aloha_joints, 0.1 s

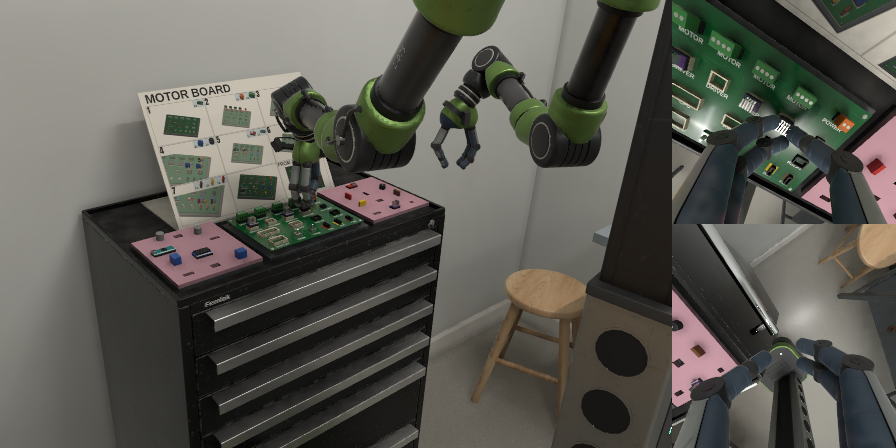R joints 35 10 97 41 -105 99, 482 -420 89, 0 0 -100, -54 -84 0, 26, tips 0 -22 145, 12 21 147, -12 21 147. L joints -24 31 60 27 -70 129, 616 -56 50, -6 9 -99, 33 -94 -10, 0, tips 0 11 145, 12 -12 147, -12 -1 144. Torso joints 827. Base. Camera -286 844 593, 61 -67 -43, -73 -68 3
[-0.413, 0.547, 1.052, 0.470, -1.218, 2.247, 0.00, 0.000, 0.011, 0.145, 0.012, -0.012, 0.147, -0.012, -0.001, 0.144, 0.617, 0.182, 1.694, 0.724, -1.833, 1.733, 0.21, 0.000, -0.022, 0.145, 0.012, 0.021, 0.147, -0.012, 0.021, 0.147, 0.827, 0.000, 0.000, 0.000]

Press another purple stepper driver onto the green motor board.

[-0.413, 0.547, 1.048, 0.472, -1.214, 2.245, 0.00, 0.000, 0.003, 0.142, 0.012, 0.002, 0.140, -0.012, 0.000, 0.144, 0.617, 0.182, 1.694, 0.724, -1.833, 1.733, 0.20, 0.000, -0.022, 0.145, 0.012, 0.022, 0.147, -0.012, 0.020, 0.147, 0.827, 0.000, 0.000, 0.000]
